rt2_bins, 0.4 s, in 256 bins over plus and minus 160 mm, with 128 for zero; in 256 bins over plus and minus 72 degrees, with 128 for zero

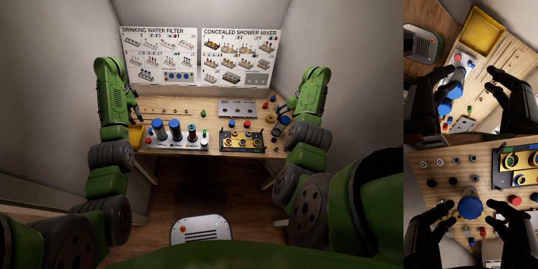R 556 -499 154, 0 0 -100, 24 97 0, 59, tips 19 -37 146, 18 37 146, -18 37 146, -18 -37 147. L 611 243 217, 0 0 -100, 94 33 0, 58, tips 19 37 147, 18 -37 146, -18 -37 147, -18 36 146. Base. Camera 102 -9 842, 51 -6 -86, -12 -99 0

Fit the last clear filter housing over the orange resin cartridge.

0 128 128 118 128 128 128 136 128 128 128 128 128 128 128 128 128 128 128 128 128 128 128 128 128 128 136 128 128 128 128 128 128 128 128 128 128 128 128 128 128 128
